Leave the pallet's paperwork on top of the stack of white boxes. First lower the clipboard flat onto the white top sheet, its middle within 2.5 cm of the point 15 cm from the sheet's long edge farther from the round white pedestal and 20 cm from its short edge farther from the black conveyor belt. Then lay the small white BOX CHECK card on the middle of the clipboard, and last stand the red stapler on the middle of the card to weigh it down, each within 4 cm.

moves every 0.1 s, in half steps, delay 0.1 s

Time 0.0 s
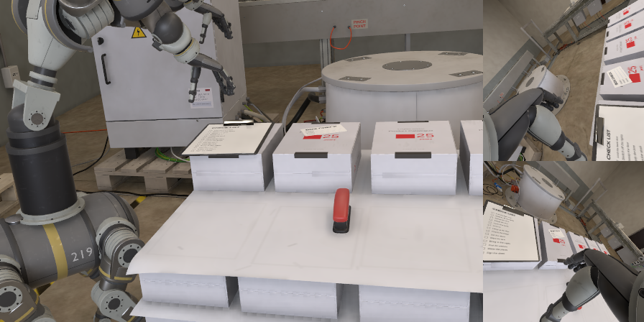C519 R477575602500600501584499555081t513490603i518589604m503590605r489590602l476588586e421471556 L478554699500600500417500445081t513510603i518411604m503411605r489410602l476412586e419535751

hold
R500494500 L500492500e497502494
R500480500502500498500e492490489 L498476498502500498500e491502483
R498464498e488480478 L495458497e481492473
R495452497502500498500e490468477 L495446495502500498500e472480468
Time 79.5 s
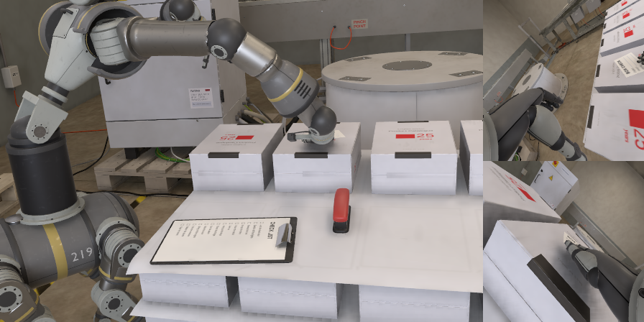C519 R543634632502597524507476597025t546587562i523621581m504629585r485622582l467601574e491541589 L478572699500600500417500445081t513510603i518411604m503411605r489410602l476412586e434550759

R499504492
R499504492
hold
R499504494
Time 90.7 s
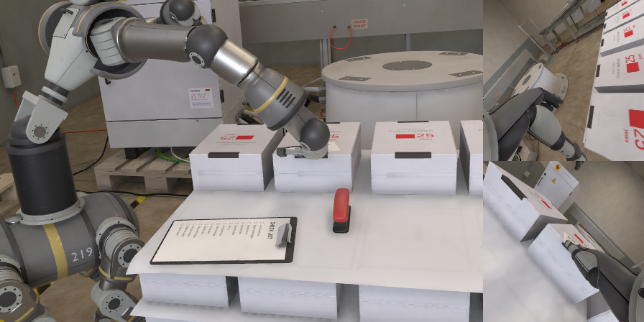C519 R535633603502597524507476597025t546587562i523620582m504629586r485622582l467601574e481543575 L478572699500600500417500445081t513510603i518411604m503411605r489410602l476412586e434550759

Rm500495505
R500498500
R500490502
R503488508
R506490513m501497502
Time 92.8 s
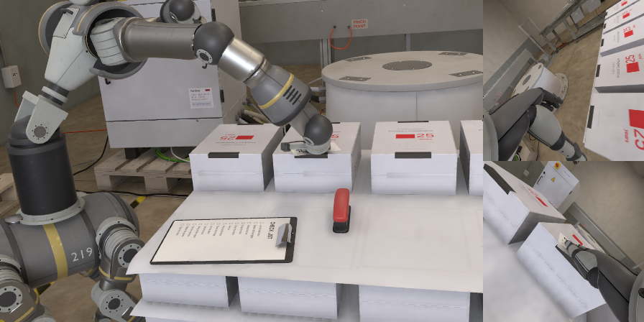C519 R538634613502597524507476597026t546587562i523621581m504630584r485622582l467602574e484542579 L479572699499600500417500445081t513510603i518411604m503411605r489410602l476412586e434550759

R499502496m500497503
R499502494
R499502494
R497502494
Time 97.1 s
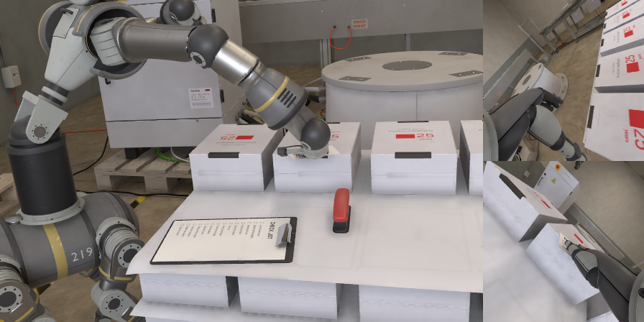C519 R536633604502597524507476597025t546587562i523621581m503629586r485622582l467601574e482543575 L479572699500600500417500445081t513510603i518411604m503411605r489410602l476412586e434550759

R498486500508500499500
R498484498514502498500m501495505
R498484498518502497500m500501499
R498486498522504496500m499505496
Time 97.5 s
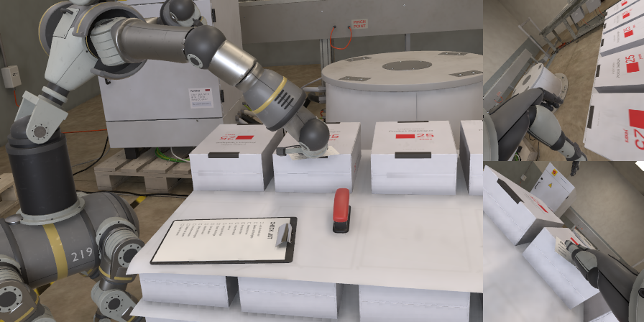C519 R536631604504595531508469595022t546587562i523621581m504623592r485622582l467601574e480543574 L479572699500600500417500445081t513510603i518411604m503411605r489410602l476412586e434550759

R496486499526504496500m499506495
R493488497526506496500
R491490497528508495500m500502497
R489492498527510493500
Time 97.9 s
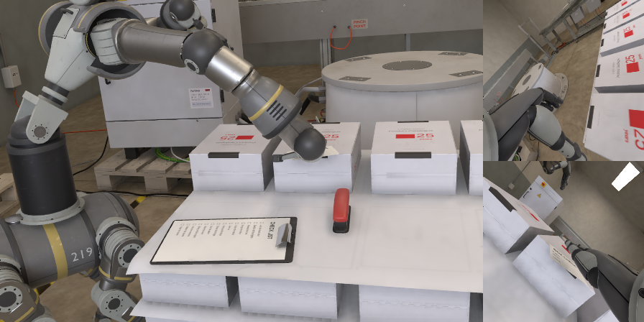C519 R535628604508588547510452587025t546587562i523621581m504628587r485622582l467602574e478546572 L479572699500600500417500445081t513510603i518411604m503411605r489410602l476412586e434550759

R490494500527510493500
R486494502527512493500m500501498
R484494503527514493500
R480494503527516491500
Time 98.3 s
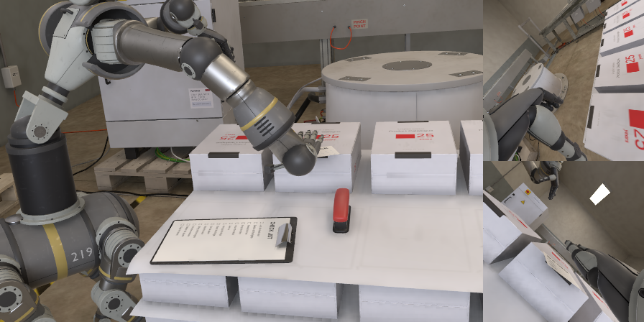C519 R532626605516576563514435575024t546587562i523621581m504627588r485622582l467602574e477548571 L479572699499600500417500445081t513510603i518411604m503411605r489410602l476412586e434550759

R478496504525516492500e498504498
R476498504525518492500e503504504
R475498506527520491500e505508505
R473502507527522491500e503510506
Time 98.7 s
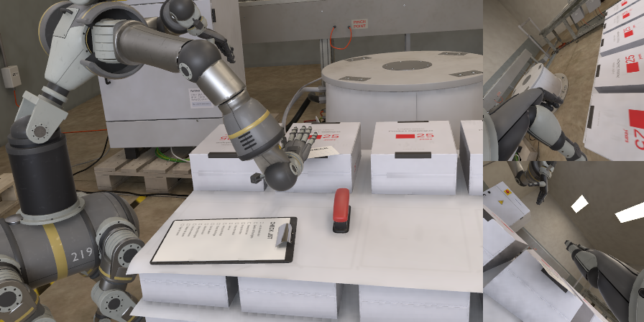C519 R528624606530561573518421559024t546587562i523621581m504627589r485622582l467602574e476550570 L479572699500600500417500445081t513510603i518411604m503411605r489410602l476412586e433550759

R473504507525524492500e508514509
R475504506523524494500e510512513
R477502506519520495500e513512516
R483502505513516496500e510512513
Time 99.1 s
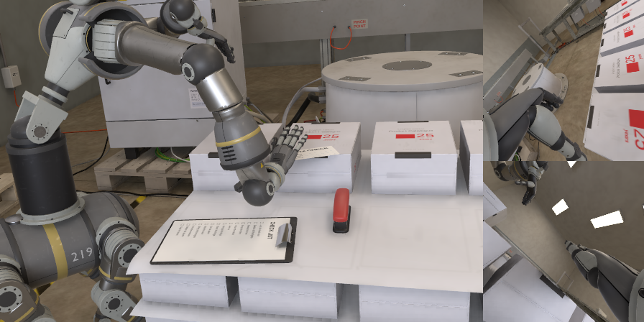C519 R523624607545546576522411540024t546587562i523621581m504627589r485622582l467602574e477552572 L479572699500600500417500445081t513510603i518411604m503411605r489410602l476412586e434550759

R486502502510512496500e508508511
R492502501506506497500
hold
hold
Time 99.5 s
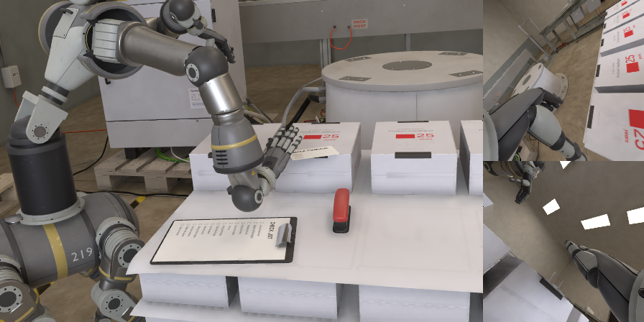C519 R521624607552540575522408533024t546587562i523621581m504627589r485622582l467602574e479554574 L479572699499600500417500445081t513510603i518411604m503411605r489410602l476412586e433550759

hold
Rt503498501i499498502m500502497l500500499
Rt516484510i498492509m500499500r500498502
Rt518460525i496481517m500488509r501491508l501499501
Rt500436537i496474519m500475514r503483514l504496505
Rt464423533i497480513m500467513r503478515l507491508
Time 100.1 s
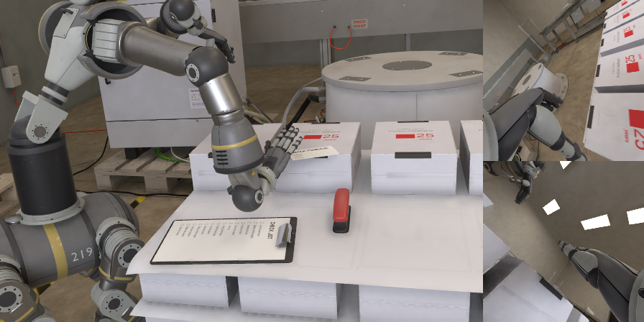C519 R521624607552540576522408533033t560573572i521613589m504623592r486619585l468600576e479554574 L479572699499600500417500445081t513510603i518411604m503411605r489410602l476412586e433550759

Rt451439518i498485507r503483510l507493506
Rt465466505r502485507
Rt484483498i500496502l502495503
Rt496492498m500499500r500494502
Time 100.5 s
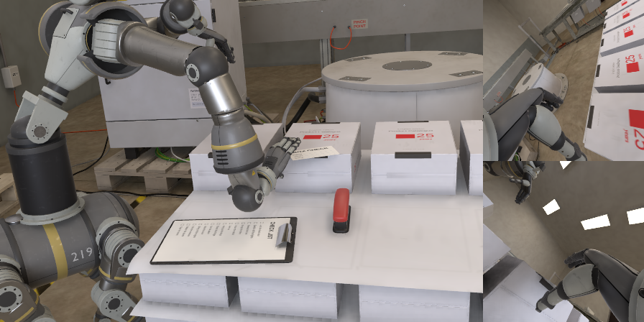C519 R521624607552540576522408533081t521497605i517590603m504591605r489596600l475592583e479554574 L479572699499600500417500445081t513510603i518411604m503411605r489410602l476412586e433550759

Rt494495499l501497502
Rt495499500i500498501m500498500r500498500l502498502
R501498504l501498502
R501498506t499503501i500497501m500496500r500497500
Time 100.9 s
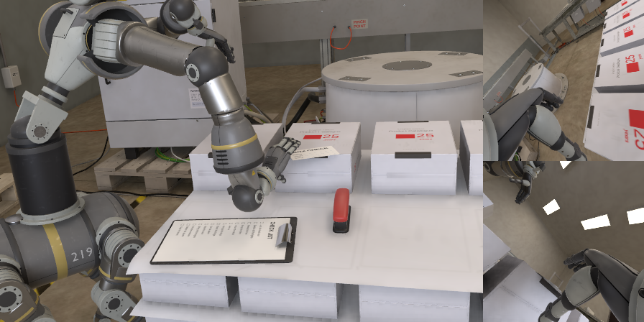C519 R521624607552540576522408533081t514490603i518589604m504590605r489590602l476588586e479554574 L479572699499600500417500445081t513510603i518411604m503411605r489410602l476412586e433550759

R503500508
R507502507t500505501i500497501r500497500l500499501
R507502507t500503501r500496500l500498501
R506500509t500506501m500499500r500495500l500496502
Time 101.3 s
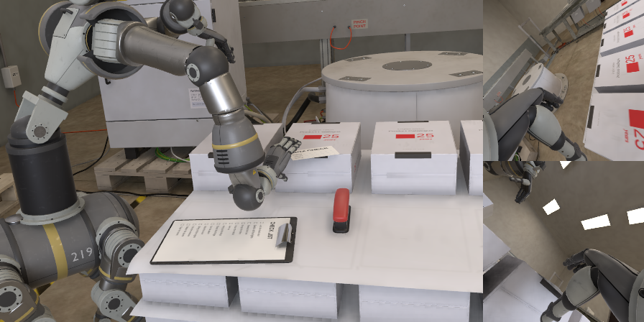C519 R522624609552540575522408533081t513493604i518586605m504586605r489586602l476586587e480554575 L479572699499600500417500445081t513510603i518411604m503411605r489410602l476412586e433550759

R506500509t500501500i500501500r500499500l500499500
R506502509t500503500i500498500m500495500r500498500l500499501
R506502509t500502499i500494500r500495500l500497501
R508500511t500506499i500492499m500493500r500495500l500495502
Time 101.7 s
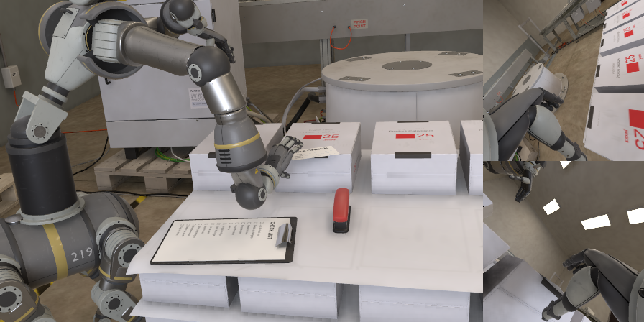C519 R523624611552540576522408533075t513497605i518584606m504584605r489583602l477581589e480554576 L479572699500600500417500445081t513510603i518411604m503411605r489410602l476412586e433550759

R510498511500502500500t500503500r500495500l500498501
R510498511t500505500i500498498m500495500r500495500l500497501
R508498511t500506500i500500499m500495500r500495500l500495501
R508500511t500504500i500496500m500495500r500495500l500496501
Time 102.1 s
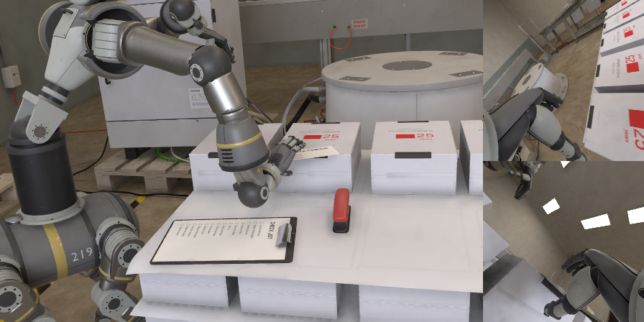C519 R525624613552540575523408533062t513502605i517575605m504577605r490576602l477577591e481554576 L479572699499600500417500445081t513510603i518411604m503411605r489410602l476412586e433550759

R508500509t500504500i500495500m500495500r500495500l500495500
R508500509t500504500i500492500m500495500r500495500l500495500
R508502509t500504500i500495500m500495500r500495500l500495500
R508502511t500506500i500495500m500493500r500495500l500495500
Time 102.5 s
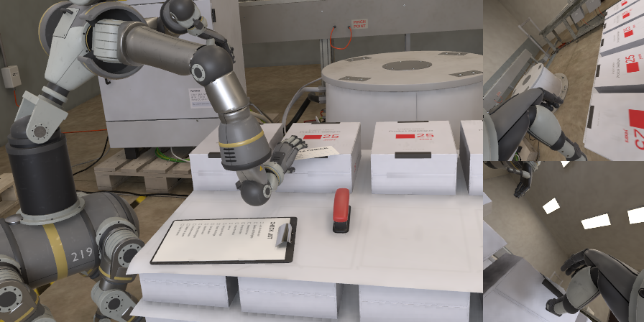C519 R527624615553540575523408533049t513508605i517569605m504570605r490569602l477569592e482554578 L479572699499600500417500445081t513510603i518411604m503411605r489410602l476412586e433550759

R508502511i500495500r500495500l500495500
R508500509t500506500i500495500m500495500r500495500l500495500
R505500507i500495500m500495500r500495500l500495500
R503498506t500504500i500495500m499495500r500495500l500496500
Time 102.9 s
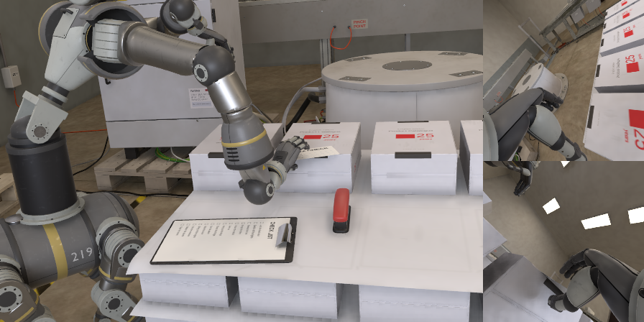C519 R528624617552540575523408533038t513514605i517564605m504564605r490564602l477564592e483555579 L479572699499600500417500445081t513510603i518411604m503411605r489410602l476412586e433550759

R503498506t500504500i500495500m499495500r500496500
Rt500504500
Rt500502500i500499500m500499500
Rt500507498i500496499m500498499r500495500l500496500
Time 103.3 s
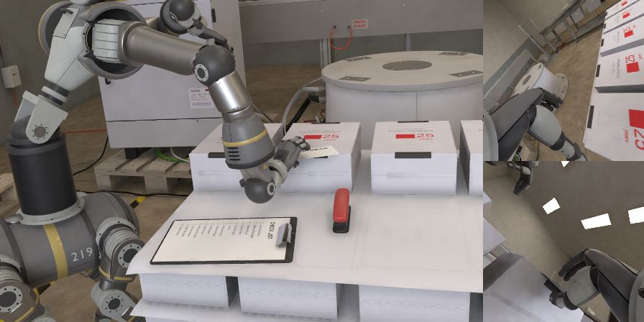C519 R529624618553540575523408533027t513519605i517558605m503558605r490559602l477560592e483555579 L479572699499600500417500445081t513510603i518411604m503411605r489410602l476412586e433550759

Rt500502500i500497500m500497500r500497500l500497500
Rt500504500i500496500m500496500r500496500l500496500
Rl500498500
Ri500499500m500499500r500499500
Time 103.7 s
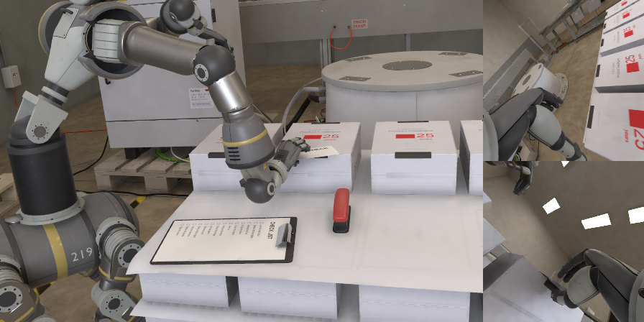C519 R529624618553540575523408533020t513523604i517554605m503555605r490555602l477556592e483555579 L479572699499600500417500445081t513510603i518411604m503411605r489410602l476412586e433550759

Rt500506498i500497499m500498499
Rt499502500i500498500m500498500r500498500l500498500
Rt499503500i500496500m500496500r500496500l500496500
hold
Rt500499500i500501500m501500500
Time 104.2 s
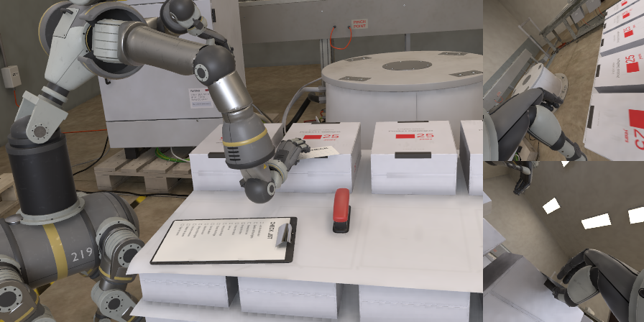C519 R529624618553540575523408533013t513526604i517551605m503552605r490552602l476554592e483555579 L479572699499600500417500445081t513510603i518411604m503411605r489410602l476412586e433550759

Rt501504499i500498499m500499499
Rt500500501i500499500m500499500
Rt500499500i500501500m500501500
Rt500503499i500499500m500499500
Rt500501500i500500501m500500501r500498500l500498500
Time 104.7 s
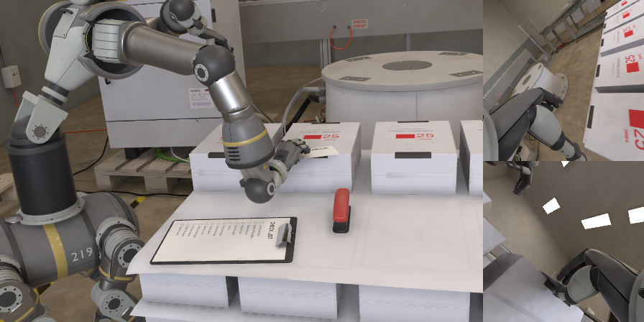C519 R529624618553540575523408533011t513527604i517550605m503551605r490550602l476552592e483555579 L479572699499600500417500445081t513510603i518411604m503411605r489410602l476412586e433550759

Rt500503501i500497501m500496501r500495500l500495500
Rt500502501i500496500m500496500r500495500l500495500
Rt500504501i500494500m500494500r500495500l501494500
Rt500505500i500494500m500494500r500496500
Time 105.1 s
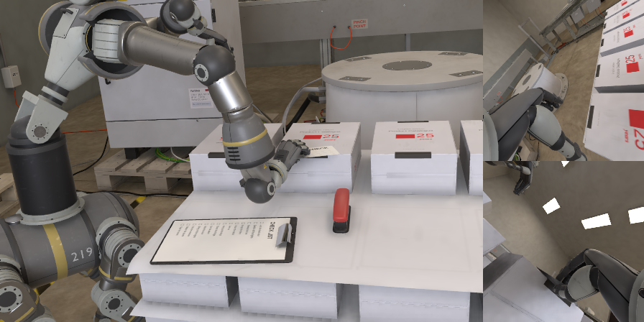C519 R529624618553540575523408533004t513531605i517547606m503547605r490546602l476547592e483555579 L479572699499600500417500445081t513510603i518411604m503411605r489410602l476412586e433550759

Rt500506500
Rt500505498i500497498m500500499r500496500l500497500
Rt501509496i500496498m500499498r500498499l500497500
Rt501513494i500495497m500498497r500497498
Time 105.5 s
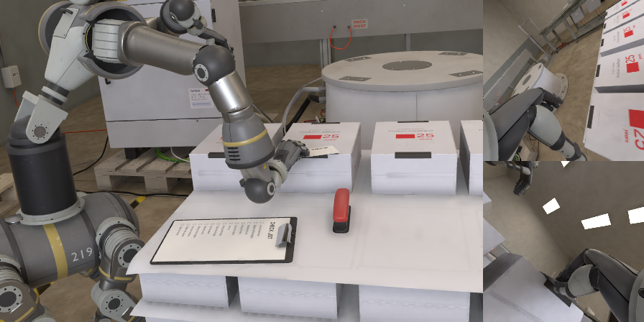C519 R529624618553540575522408533000t513532605i517543606m503545606r489543603l477543592e483555579 L479572699500600500417500445081t513510603i518411604m503411605r489410602l476412586e433550759

Ri500496498r501496498
Ri499497498r501497499
Ri499497498m500499500r501498499
R500502500i500497498r500497499
hold
R500498500
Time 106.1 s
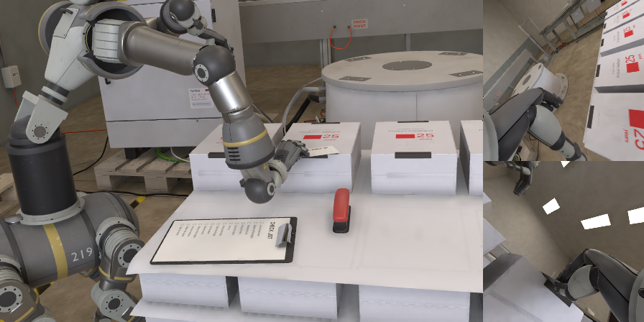C519 R529624618553540575522408533000t513533604i518542605m503544605r489543603l477541592e483555579 L479572699499600500417500445081t513510603i518411604m503411605r489410602l476412586e433550759

R500492500
R502488500
R502484500
R502480498
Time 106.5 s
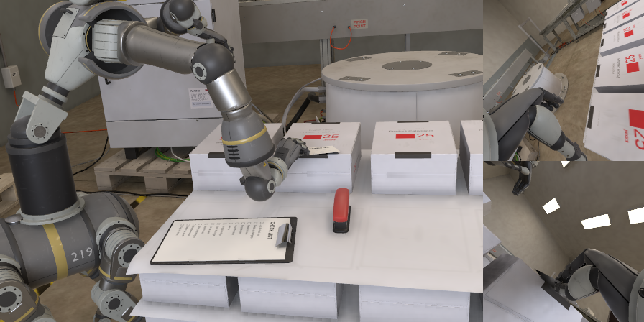C519 R529622618553540575522408533000t513533604i518542605m503544604r489542603l477541592e482553578 L479572699499600500417500445081t513510603i518411604m503411605r489410602l476412586e433550759

R502476498
R500472500
R500472502i499497498r501497499
R500472502
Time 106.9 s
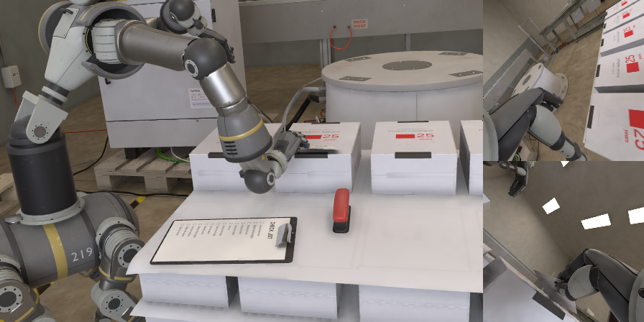C519 R529617618553540575523408533000t513533604i518542605m503544604r489542602l477541592e479549573 L479572699499600500417500445081t513510603i518411604m503411605r489410602l476412586e433550759

R500474500
R500476498
R500478498
R500484500
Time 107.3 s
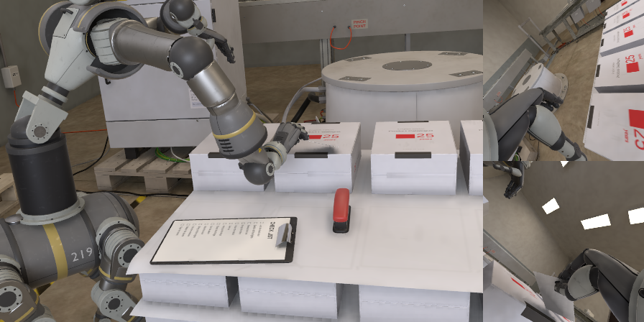C519 R529612618553540575523408533000t513534604i517542605m503543604r490541602l477541592e472547566 L479572699499600500417500445081t513510603i518411604m503411605r489410602l476412586e433550759

R500490500
hold
hold
hold
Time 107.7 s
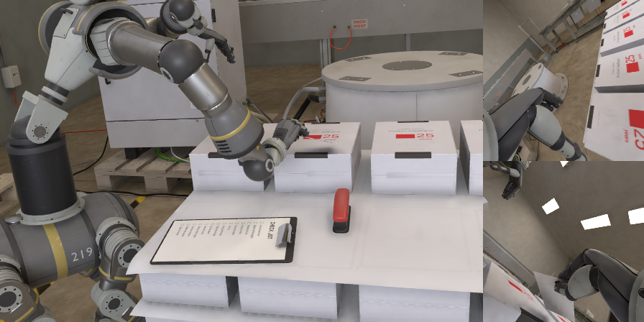C519 R529610618553540575523408533000t513534604i517542605m503543604r490541602l477541592e467548562 L479572699499600500417500445081t513510603i518411604m503411605r489410602l476412586e433550759

R495498493500502500500
R489496486
R482492475498502502500
R478490467498502502500
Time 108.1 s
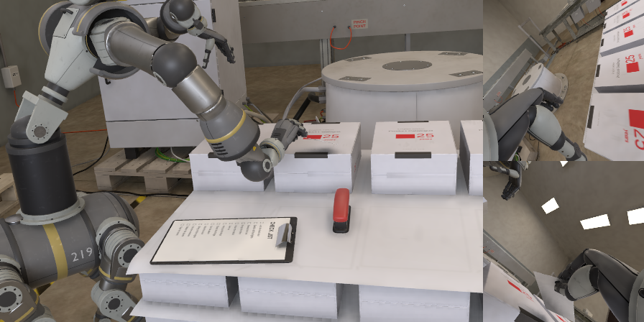C519 R528609616553540575523408533000t513534604i517542605m503543604r490541602l477541592e463549560 L479572699499600500417500445081t513510603i518411604m503411605r489410602l476412586e433550759

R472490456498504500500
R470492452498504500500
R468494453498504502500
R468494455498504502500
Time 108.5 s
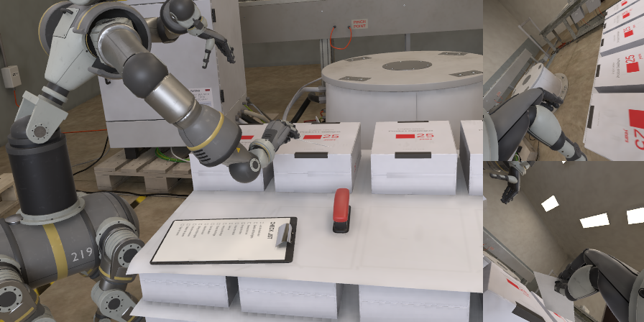C519 R521607606555542572525409534000t513534604i517542605m503543604r490541602l477541592e446551552 L479572699499600500417500445081t513510603i518411604m503411605r489410602l476412586e433550759

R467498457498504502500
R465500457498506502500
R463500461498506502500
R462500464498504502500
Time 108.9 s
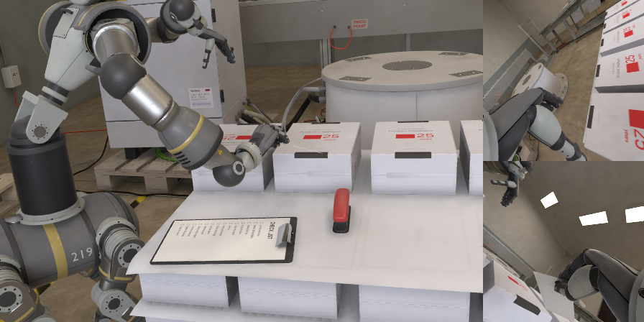C519 R514607597557544569528410534000t513534604i517542605m503543604r490541602l477541592e435550548 L479572699499600500417500445081t513510603i518411604m503411605r489410602l476412586e433550759

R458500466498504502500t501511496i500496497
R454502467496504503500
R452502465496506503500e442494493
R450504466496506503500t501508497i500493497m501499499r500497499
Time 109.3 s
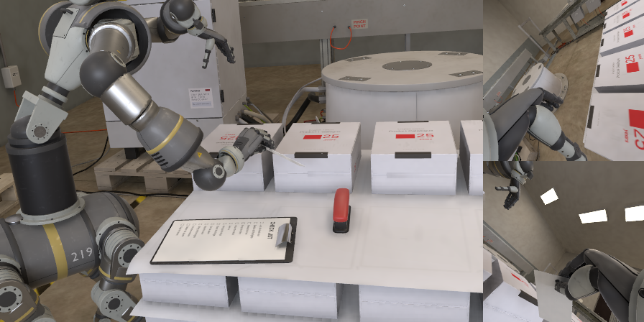C519 R505607590558547567531412535000t513535603i518544605m503543604r490541602l477541592e428548547 L479572699499600500417500445081t513510603i518411604m503411605r489410602l476412586e433550759

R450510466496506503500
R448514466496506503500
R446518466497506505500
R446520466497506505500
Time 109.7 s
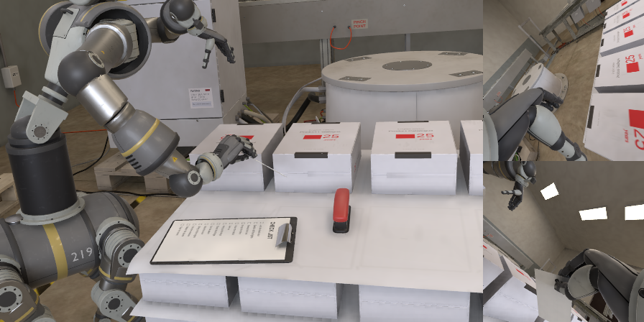C519 R494610583560550562535413536000t514535604i518544605m504543604r489540602l477541592e417547546 L479572699499600500417500445081t513510603i518411604m503411605r489410602l476412586e434550759

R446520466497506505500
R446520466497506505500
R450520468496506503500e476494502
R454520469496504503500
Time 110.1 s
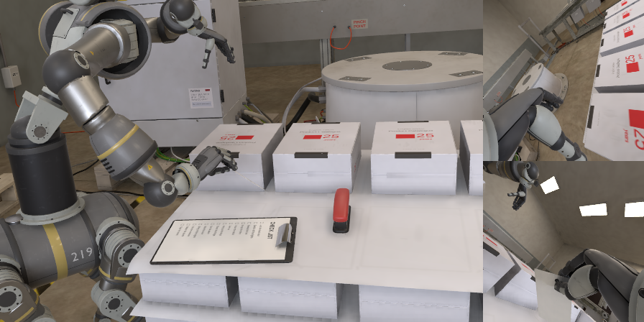C519 R483614575561553558539415536000t514535604i518544605m504543604r489540602l477541592e410546547 L479572699500600500417500445081t513510603i518411604m503411605r489410602l476412586e434550759

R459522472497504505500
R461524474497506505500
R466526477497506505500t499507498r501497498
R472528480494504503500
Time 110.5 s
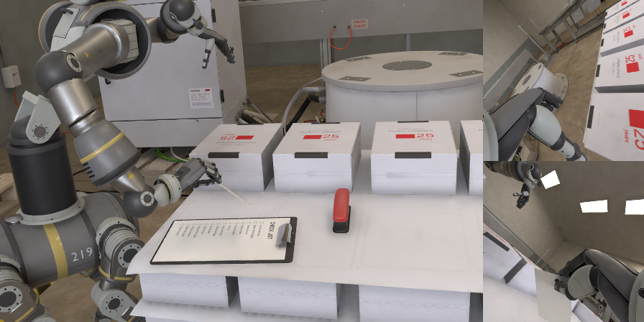C519 R474619569562556555543417537000t514535604i518544605m504543604r489540602l477541592e405546547 L479572699499600500417500445081t513510603i518411604m503411605r489410602l476412586e434550759

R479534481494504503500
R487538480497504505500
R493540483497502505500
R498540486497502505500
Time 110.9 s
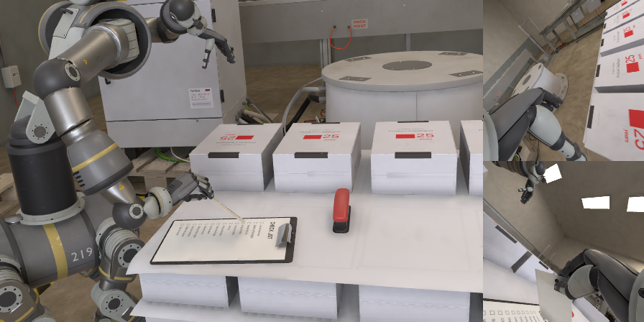C519 R470626565562559551546420538000t513535604i518544605m504543604r490539601l477541592e404550548 L479572699500600500417500445081t513510603i518411604m503411605r489410602l476412586e434550759

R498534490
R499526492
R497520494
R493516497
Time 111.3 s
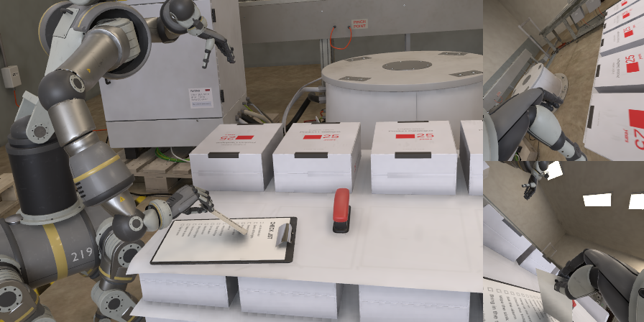C519 R470633563562561550547421538000t513535604i518544605m504543604r490539601l477541592e405556549 L479572699500600500417500445081t513510603i518411604m503411605r489410602l476412586e434550759

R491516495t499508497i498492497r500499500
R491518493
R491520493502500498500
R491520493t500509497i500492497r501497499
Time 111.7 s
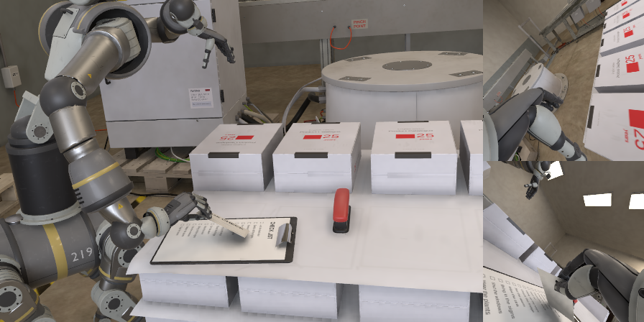C519 R468637562562561550547421538000t513534604i517544605m504543604r489539602l477541592e405560549 L479572699499600500417500445081t513510603i518411604m503411605r489410602l476412586e434550759

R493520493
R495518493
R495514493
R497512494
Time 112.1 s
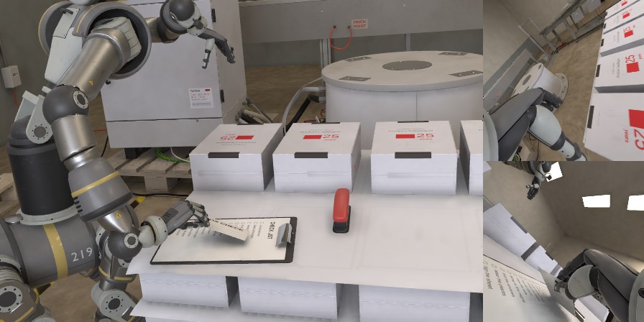C519 R466641561562560551546420538000t513534604i518544605m504543604r490539602l477541592e405565551 L479572699499600500417500445081t513510603i518411604m503411605r489410602l476412586e434550759

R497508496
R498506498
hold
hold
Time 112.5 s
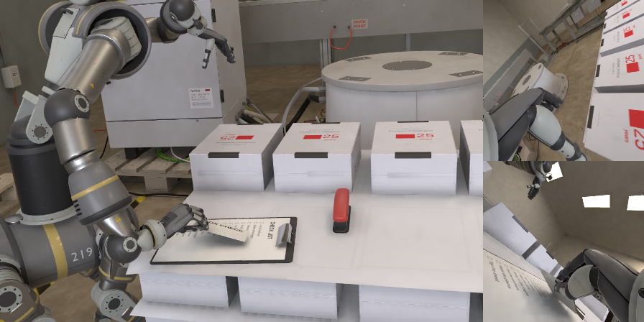C519 R466642560562560551546420538000t513534604i518544605m504543604r490539602l477541592e405567551 L479572699499600500417500445081t513510603i518411604m503411605r489410602l476412586e434550759

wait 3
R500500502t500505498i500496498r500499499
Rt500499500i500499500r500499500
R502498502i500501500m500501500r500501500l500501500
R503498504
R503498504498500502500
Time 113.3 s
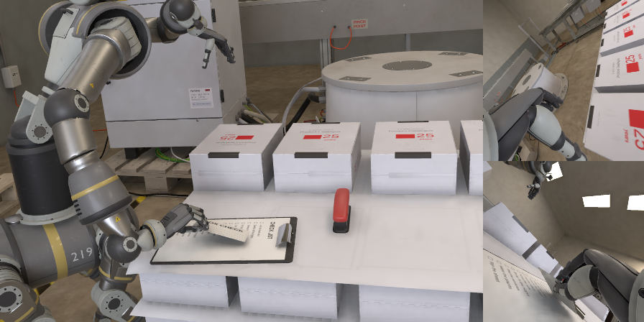C519 R466642560562560550546420538000t513532605i518545606m504543604r489540602l477541592e405567551 L479572699499600500417500445081t513510603i518411604m503411605r489410602l476412586e434550759

R502500502t500500499i500501500m500501500r500501500l500501500
R502500502t500497500i500503500m500504500r500504500l500503500
R503502504t500493500i500509500m500508501r500508500l500506500
R503500504498500502500t500497500i500505500m500504501r500506500
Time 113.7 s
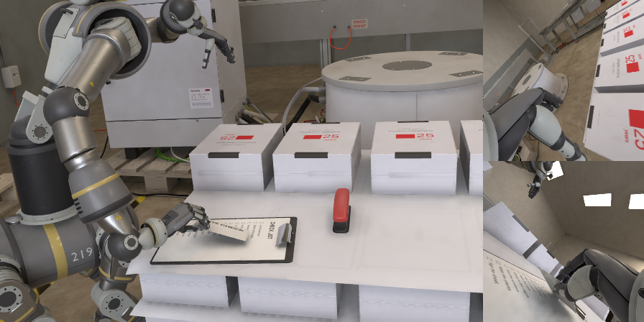C519 R466642561562561550547421538002t513531604i518546605m504545604r490542602l477543592e405566551 L479572699499600500417500445081t513510603i518411604m503411605r489410602l476412586e434550759

R503500504t500496500i500505500m500506501r500507500l500508500
R503500504496500503500r500507500
R505502505497500505500t499495500i500505500m500507501r500508500l500507500
R503502504497500507500t500498500i500502500m499503500r500505500l500506500
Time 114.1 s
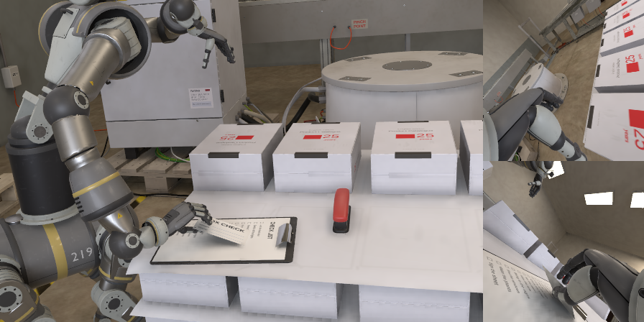C519 R467642562561562549548422539014t513526604i518553605m504552605r490550602l477551592e405565551 L479572699499600500417500445081t513510603i518411604m503411605r489410602l476412586e434550759

R502502502495500507500t500495500i500505500m499505500r500506500l500508500e509484494
R503502504493500507500t500498500i500502500m500502500r500503500l500504500
R505504505493500507500t500495500i500505500m500505500r500505500l500506500
R505502505495500507500t500497500i500502500m500502500r500502500l500502500
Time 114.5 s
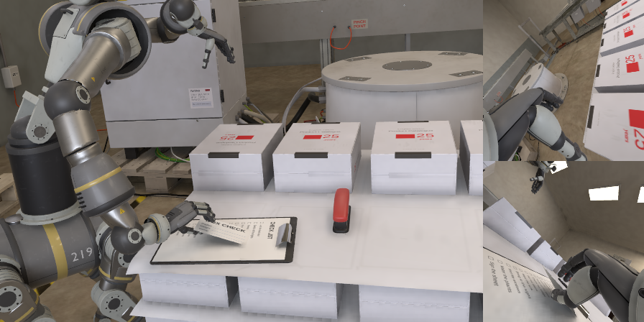C519 R467643562557567547552426542023t513522604i518557605m503558605r489558602l477559592e406561550 L479572699499600500417500445081t513510603i518411604m503411605r489410602l476412586e434550759

R502504502495500507500t500495500i500505500m500505500r500505500l500505500
R502504502495500507500t500498500i500502500m500502500r500502500l500502500
R502502502495500505500t500495500i500504500m500505500r500505500l500505500
R502500500t500493500i500506500m500507500r500506500l500506500
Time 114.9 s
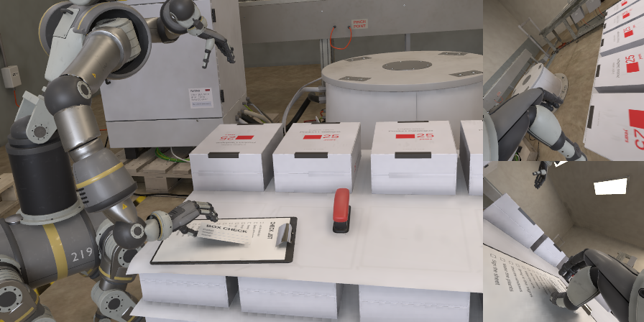C519 R468644563554572544556430545032t513518604i518562605m503562605r489562602l477563592e407559549 L479572699500600500417500445081t513510603i518411604m503411605r489410602l476412586e434550759

Ri500506500m500506500r500506500l500506500
Rm500503500
hold
hold
